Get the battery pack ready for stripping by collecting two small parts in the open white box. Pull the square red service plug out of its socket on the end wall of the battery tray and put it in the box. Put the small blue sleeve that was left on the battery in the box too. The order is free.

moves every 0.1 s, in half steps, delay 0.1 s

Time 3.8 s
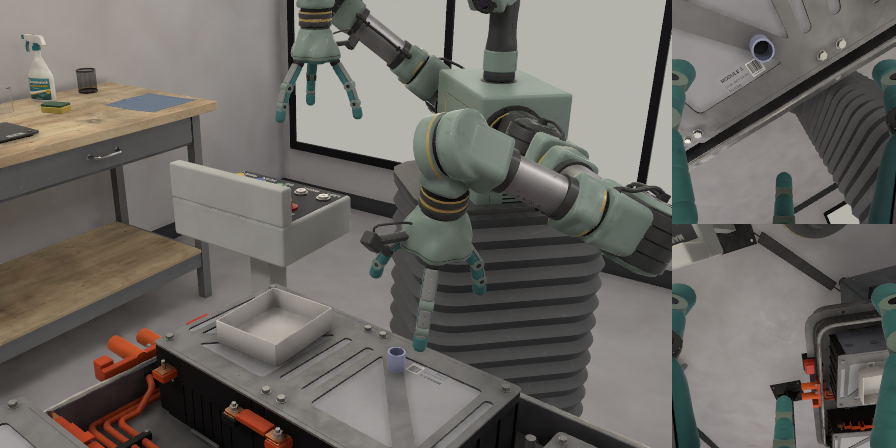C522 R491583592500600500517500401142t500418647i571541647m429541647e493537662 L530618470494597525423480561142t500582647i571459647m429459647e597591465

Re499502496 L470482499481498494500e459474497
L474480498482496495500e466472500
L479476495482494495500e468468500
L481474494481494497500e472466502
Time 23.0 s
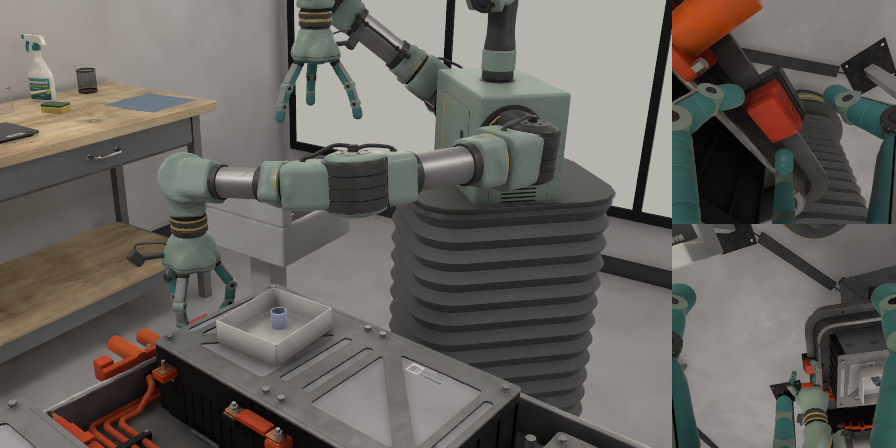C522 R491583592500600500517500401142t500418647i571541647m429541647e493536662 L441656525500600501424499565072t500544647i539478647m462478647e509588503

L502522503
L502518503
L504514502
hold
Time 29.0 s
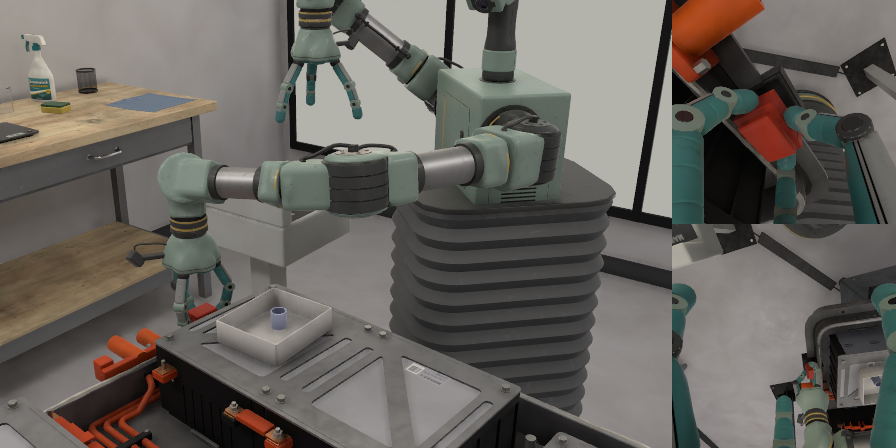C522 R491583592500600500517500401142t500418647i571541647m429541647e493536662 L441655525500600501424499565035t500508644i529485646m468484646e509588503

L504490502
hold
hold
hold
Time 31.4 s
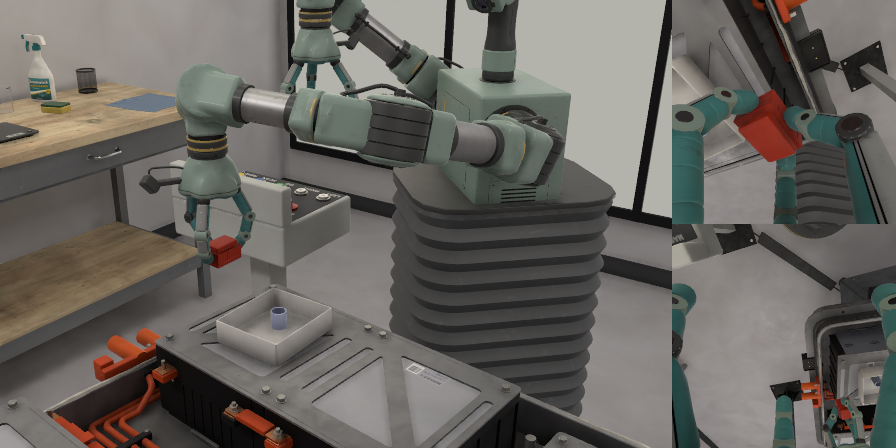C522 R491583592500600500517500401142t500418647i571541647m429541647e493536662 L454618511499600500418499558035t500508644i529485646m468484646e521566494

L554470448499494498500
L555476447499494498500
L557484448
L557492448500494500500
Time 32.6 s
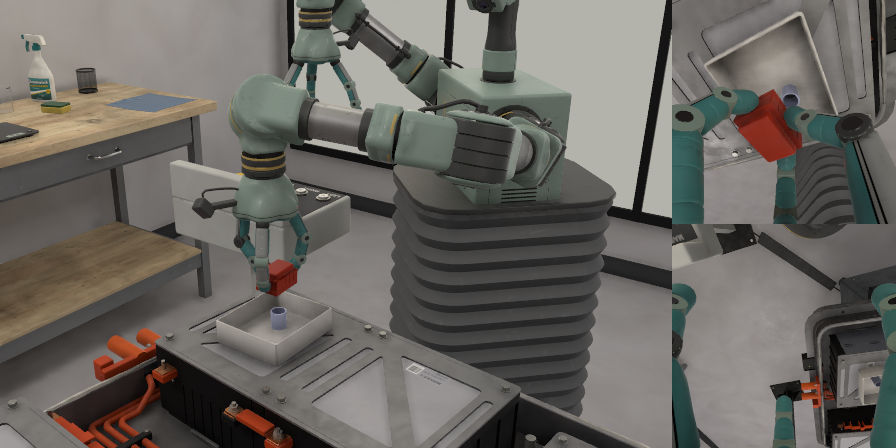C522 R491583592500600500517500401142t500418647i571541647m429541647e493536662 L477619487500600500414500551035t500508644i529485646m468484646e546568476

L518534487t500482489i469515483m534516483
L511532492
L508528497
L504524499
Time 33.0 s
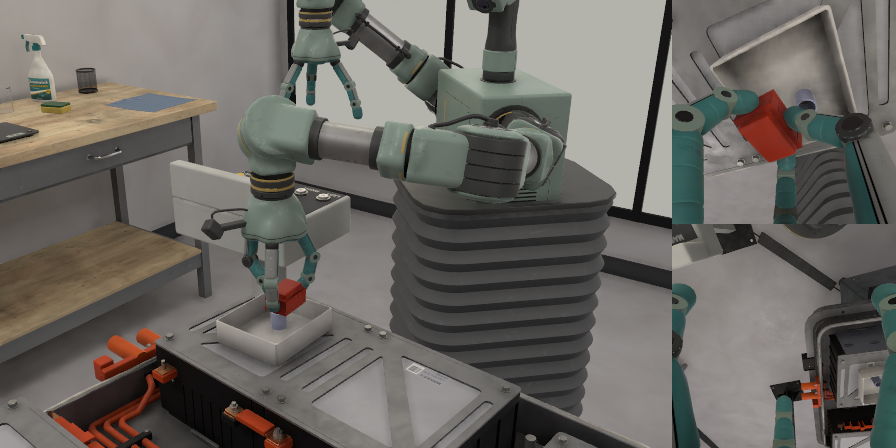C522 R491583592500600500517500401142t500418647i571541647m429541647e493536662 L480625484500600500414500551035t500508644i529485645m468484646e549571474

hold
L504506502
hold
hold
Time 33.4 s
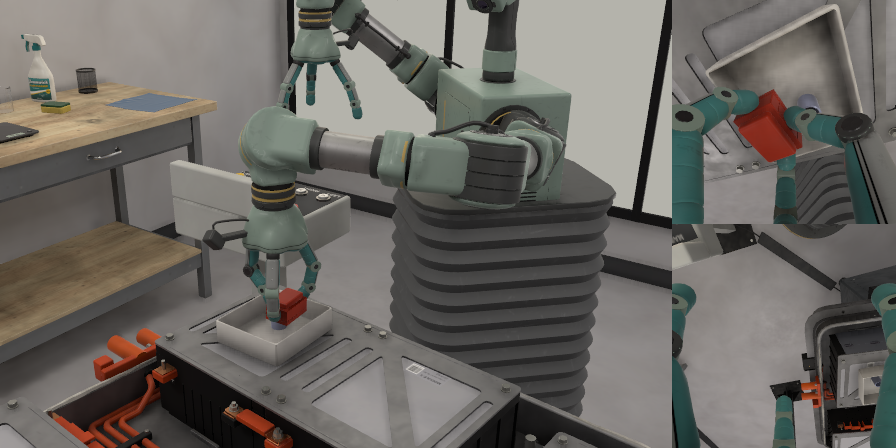C522 R491583592500600500517500401142t500418647i571541647m429541647e493536662 L480628484500600500414500551035t500508644i529485645m468484646e549573473

hold
L503498500
L503502500
L503508500
L504512502
L504514502
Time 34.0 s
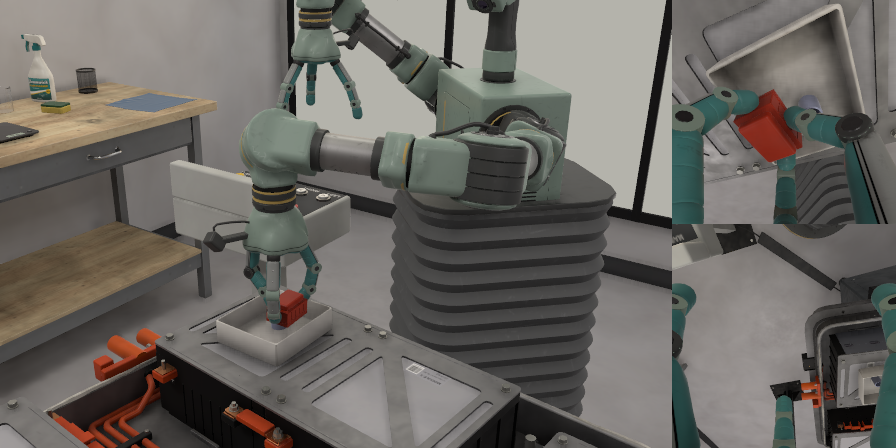C522 R491583592500600500517500401142t500418647i571541647m429541647e493536662 L480628484500600500414500551035t500508644i529485645m468484646e550574473

L506516501
L504518499
L503518500
L501518502500500503500
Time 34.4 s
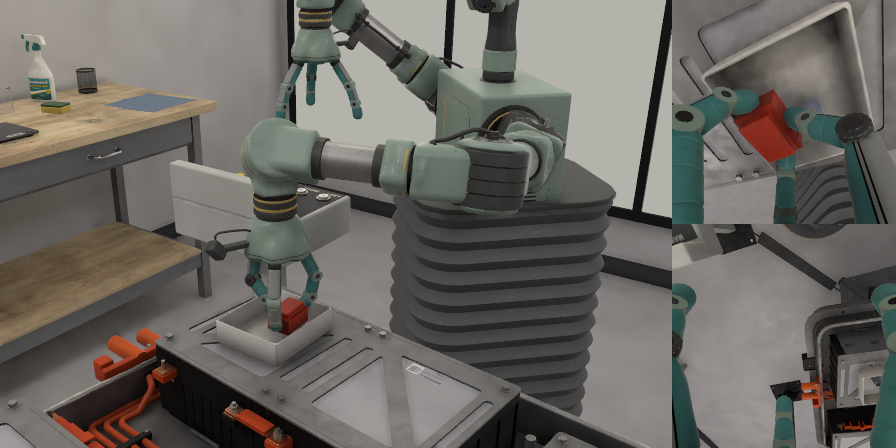C522 R491583592500600500517500401142t500418647i571541647m429541647e493536662 L480632484500600500414500551035t500508644i529485645m468484646e550575472

L502518503
L504516502
L504514502
L504512502
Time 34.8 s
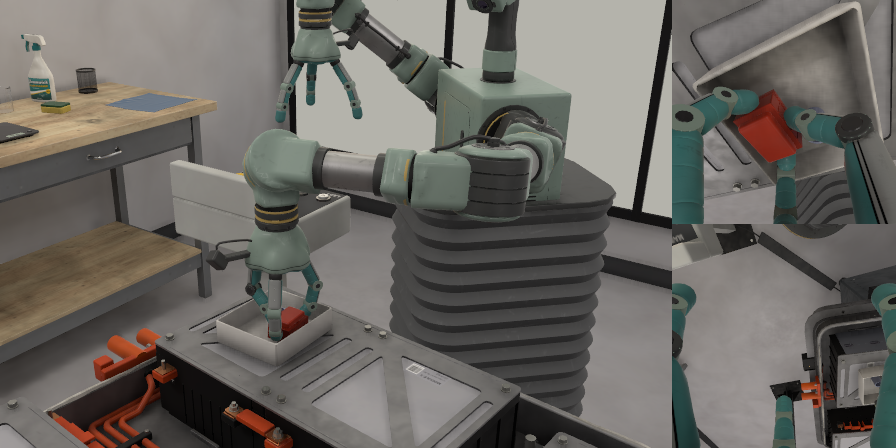C522 R491583592500600500517500401142t500418647i571541647m429541647e493536662 L480635483499600500414499551035t500508644i529485645m468484646e551577472

L502508503
L502504503
hold
hold
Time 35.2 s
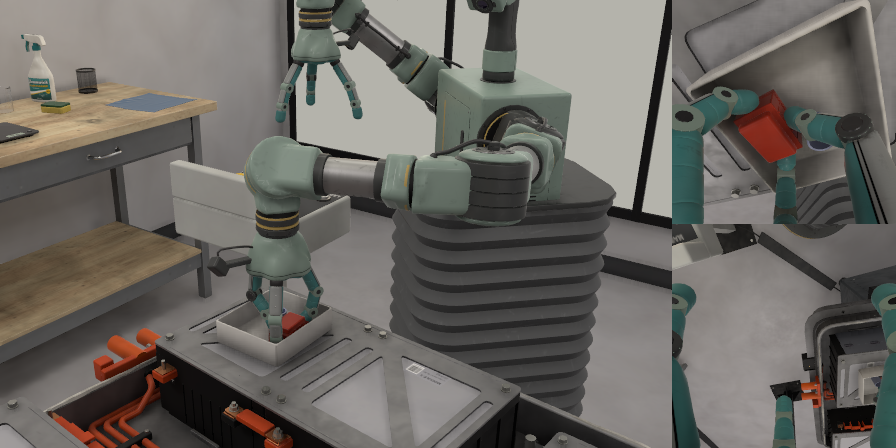C522 R491583592500600500517500401142t500418647i571541647m429541647e493536662 L480637483499600500414499550035t500508644i529485645m468484646e551578471

hold
Lt500491495i483508494m519508494
Lt500499500i499500500m500500501
Lt500501500i501499500m499499500
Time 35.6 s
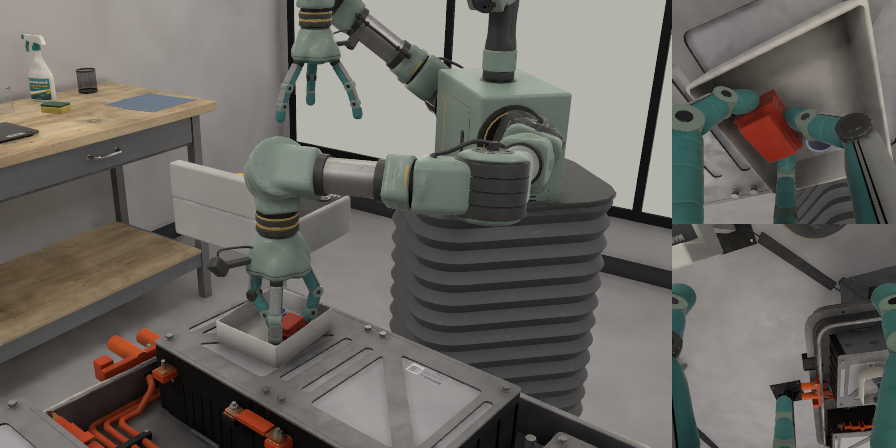C522 R491583592500600500517500401142t500418647i571541647m429541647e493536662 L481637483499600500414499551035t500509644i529485645m468484646e551578471

Lt500502500i502499500m498499500
Lt500504500i502499500m498498500
Lt500514500i506496500m494496500
Lt500528501i514490500m487491500
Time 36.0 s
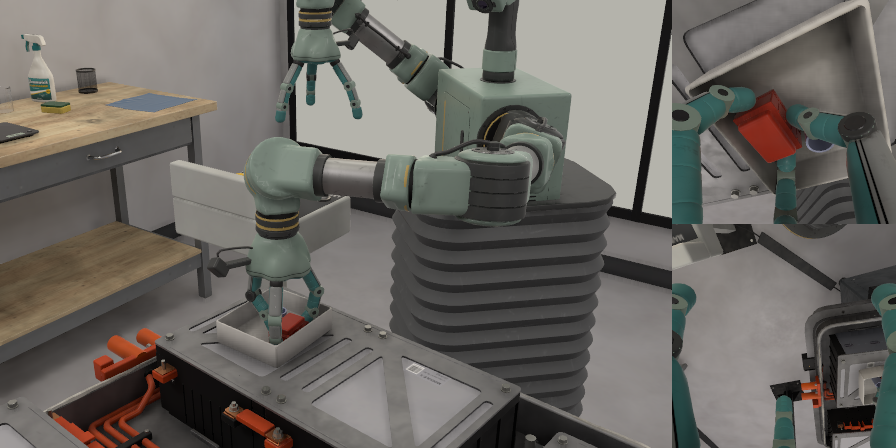C522 R491583592500600500517500401142t500418647i571541647m429541647e493536662 L481638483499600500414499551041t500512645i532484646m465483646e551578471

Lt500526501i511491500m490492500
Lt500518501i505495500m496495500
Lm502500500
Li500499501m503501500
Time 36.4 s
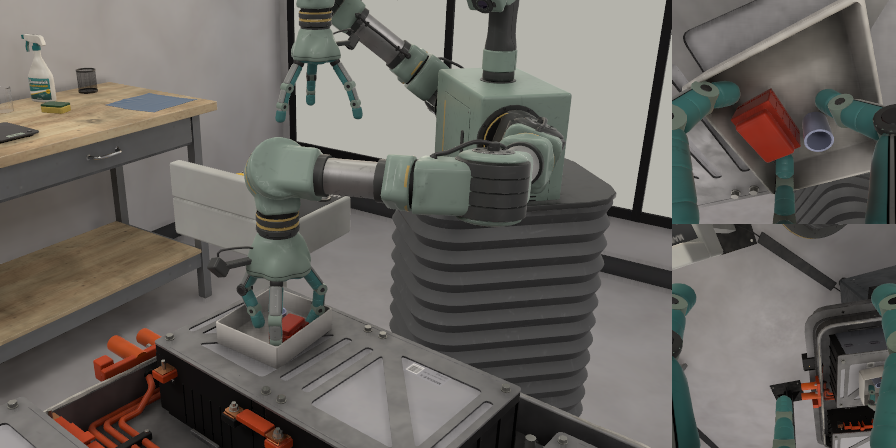C522 R491583592500600500517500401142t500418647i571541647m429541647e493536662 L480638483499600500414499551076t500539646i542476646m456475647e551578471

hold
Lt500501500m504502500
Li499499500m505503500
Lm505503500
hold
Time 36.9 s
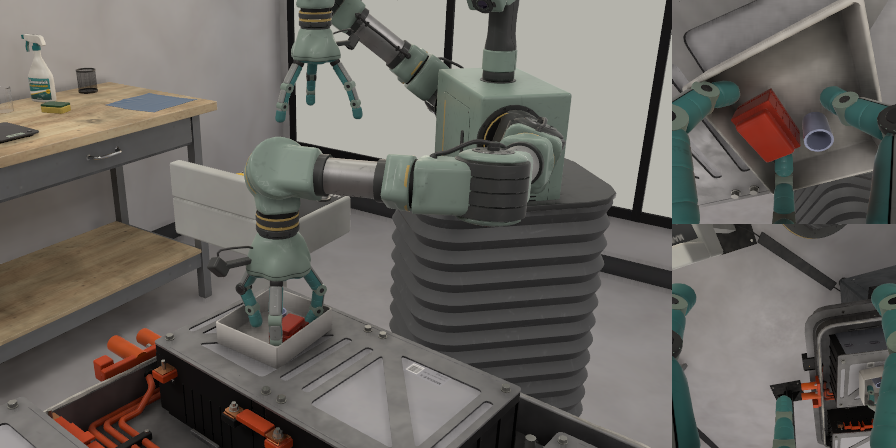C522 R491583592500600500517500401142t500418647i571541647m429541647e493536662 L480637483499600500414499551074t500542646i542476647m460477647e551578471

hold
L501492502
L501486502
L501480502
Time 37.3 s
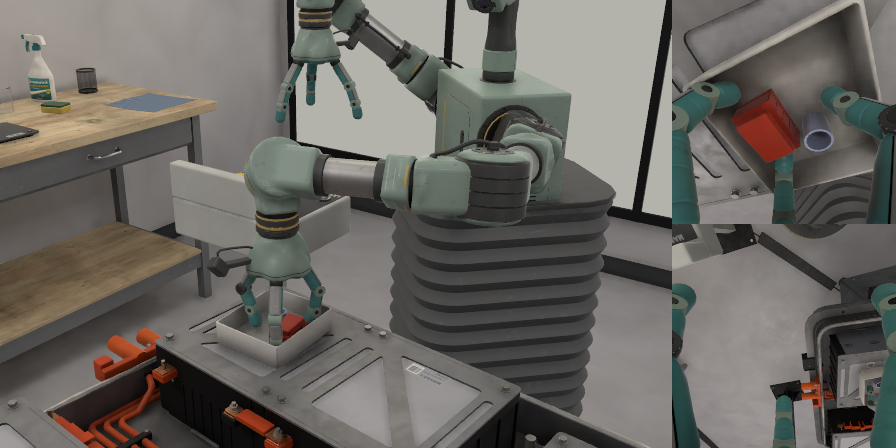C522 R491583592500600500517500401142t500418647i571541647m429541647e493536662 L480637483499600500414499551072t500542646i541476647m463479647e551578471

L502476503i499500500
L502472503i498502500
L502468503i496503500
L501464504i496503500
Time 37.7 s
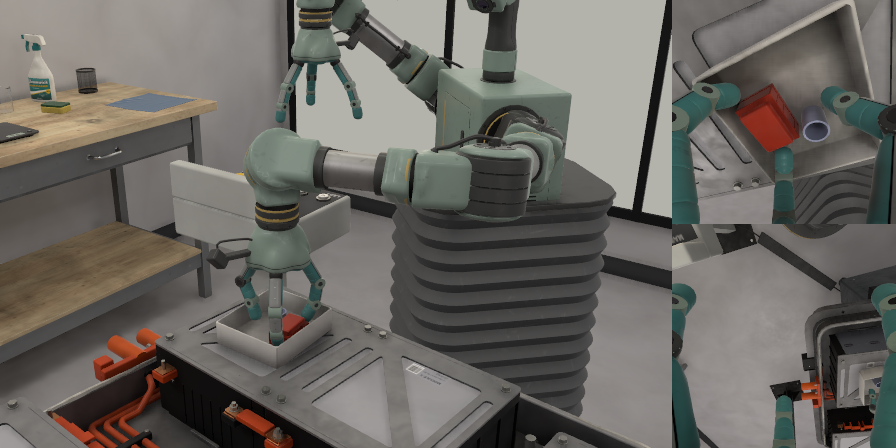C522 R491583592500600500517500401142t500418647i571541647m429541647e493536662 L480634483499600500414499551071t500542646i540476647m463479647e551577472

L501460504t500504500i500501500m497498500
L502458503i501500500
L501456502t500504500i503499500m496498500
L501454502t500504500i504498500m496498500
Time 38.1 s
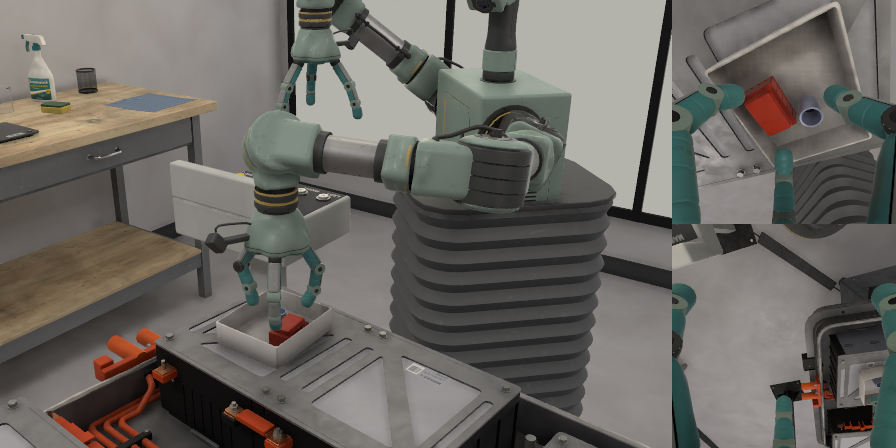C522 R491583592500600500517500401142t500418647i571541647m429541647e493536662 L480628483499600500414499550073t500545646i539478647m461478647e551574472

L501452502t500504500
L504450502t500506500i505497500m495497500
L506448501t500504500i503498500m497498500
L506446501t500506500i506496500m494496500
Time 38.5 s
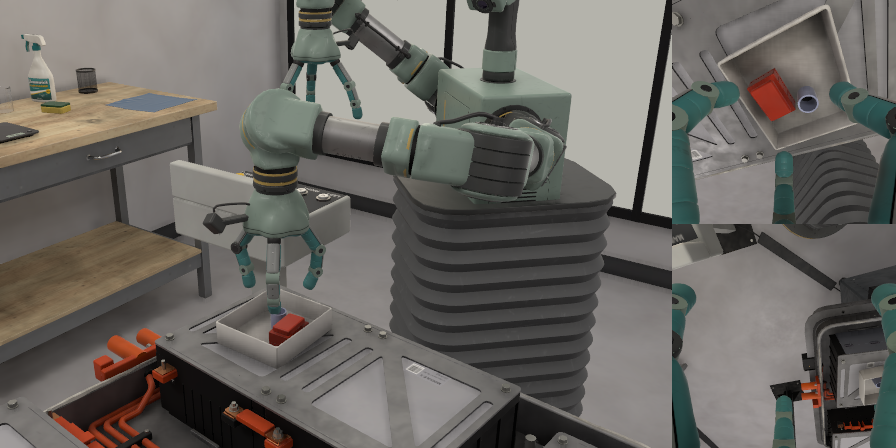C522 R491583592500600500517500401142t500418647i571541647m429541647e493536662 L480621483499600500414499551083t500550646i543475647m457475647e550571473

L506446501t500503500i503498500m497498500
L506446501t500507500i506496500m494496500
L506448501t500503501i503498500m497498500
L507448500t500508500i507496500m493496500
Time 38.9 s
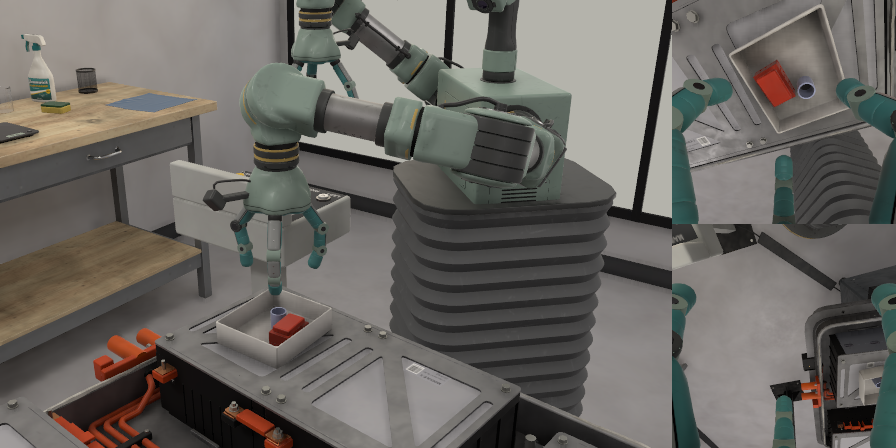C522 R491583592500600500517500401142t500418647i571541647m429541647e493536662 L481612483499600500414499551095t500556646i548472647m452472647e551567474

L507448500t500503500i503498500m497498500
L510448500t500508500i507496500m493496500
L509450499t500502500i503499500m497499500
L510452498t500508500i507496500m493496500
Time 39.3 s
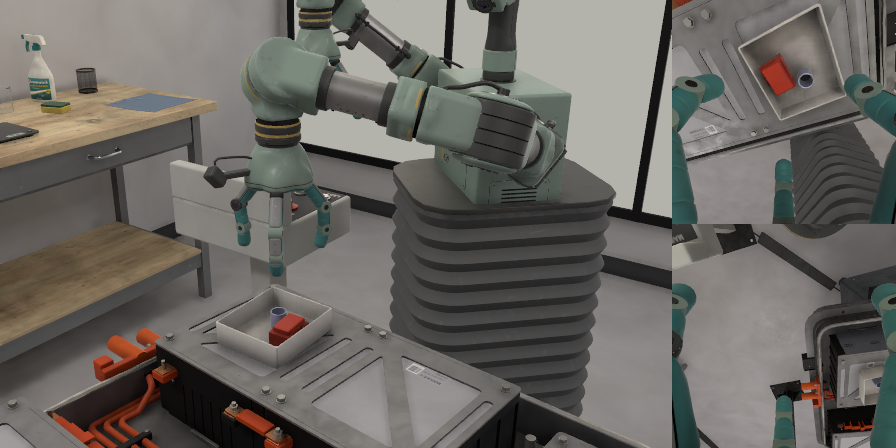C522 R491583592500600500517500401142t500418647i571541647m429541647e493536662 L482604482499600500414499550108t500563647i554469647m446469647e551562476

L511454495t500502500i502499500m498499500
L511458495t500508500i507496500m493496500
L514460495t500502500i502499500m498499500
L512464496t500508500i508496500m492496500
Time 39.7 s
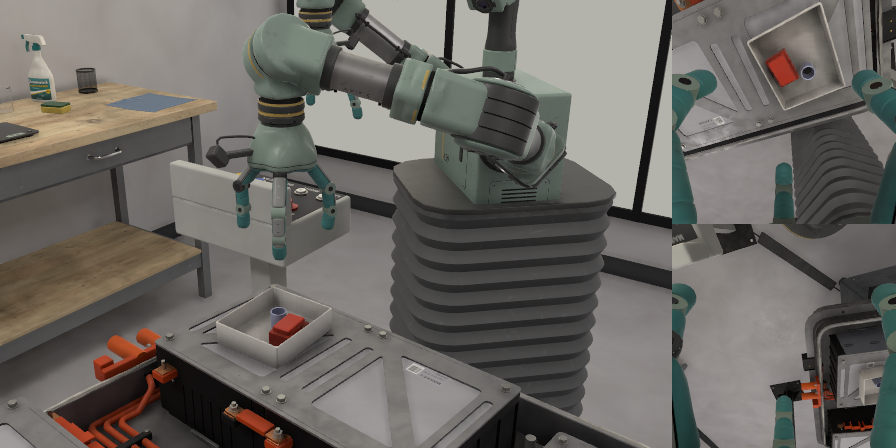C522 R491583592500600500517500401142t500418647i571541647m429541647e493536662 L483598481499600500414499551120t500569647i559466647m441466647e552558477

L512464496t500502499i502498499m498499499
L512470496t500508499i508495499m492496499
L512472496t500503500i502498500m498498500
L512476496t500505501i508496500m492495500
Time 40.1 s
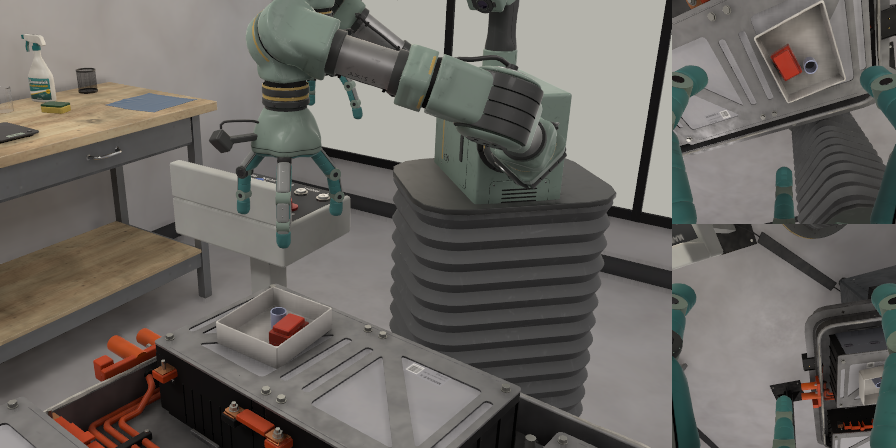C522 R491583592500600500517500401142t500418647i571541647m429541647e493536662 L485593480499600500414499551134t500575646i565462647m435463647e553555478

L510480498t500505501
Lt500505500
hold
hold
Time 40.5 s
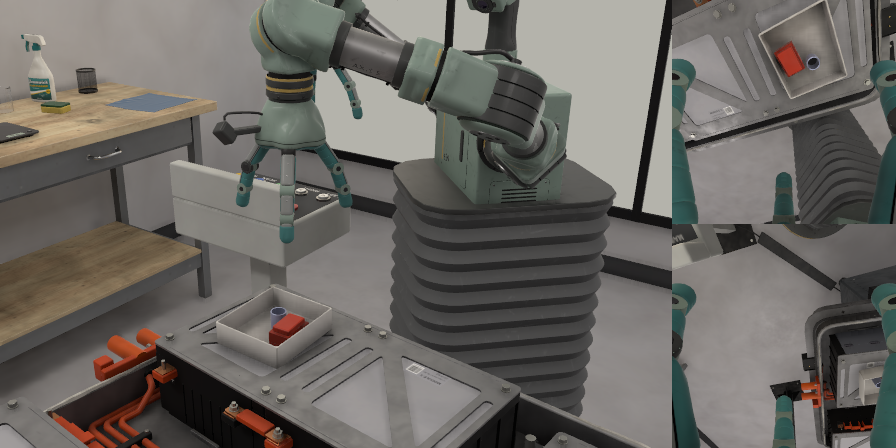C522 R491583592500600500517500401142t500418647i571541647m429541647e493536662 L486590479499600500414499551142t500581647i571459647m429459647e554553479

hold
hold
hold
hold
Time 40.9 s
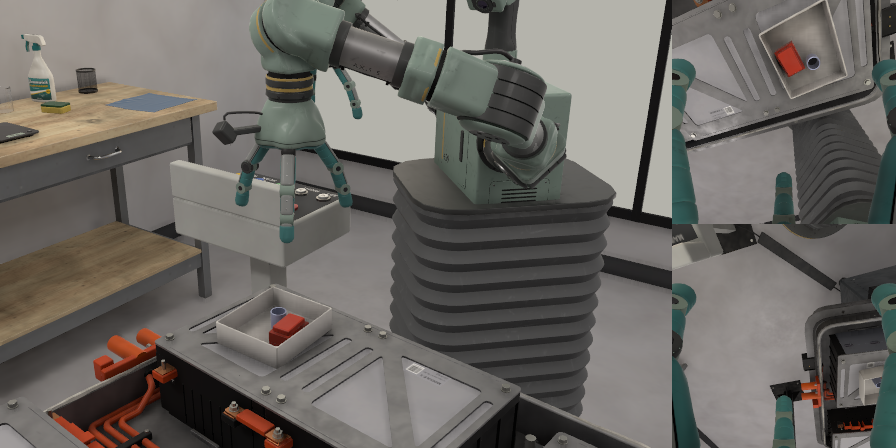C522 R491583592500600500517500401142t500418647i571541647m429541647e493536662 L486590479499600500414499551142t500582647i571459647m429459647e554553479

hold
hold
hold
hold
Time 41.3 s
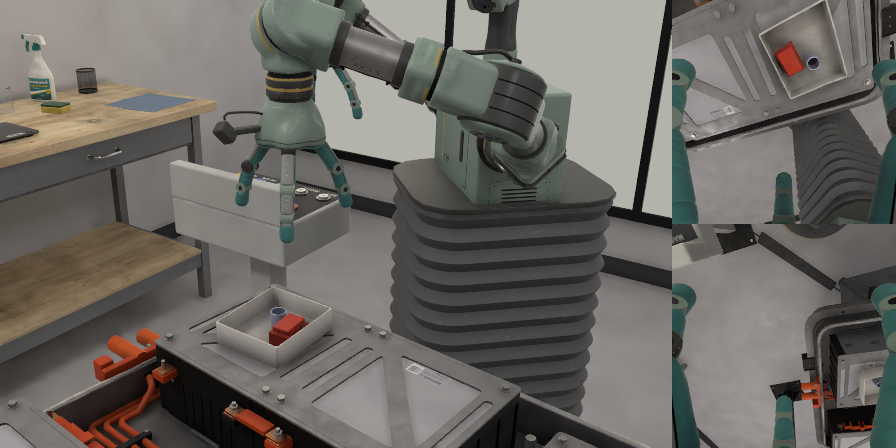C522 R491583592500600500517500401142t500418647i571541647m429541647e493536662 L486590479499600500414499551142t500582647i571459647m429459647e554553479

done
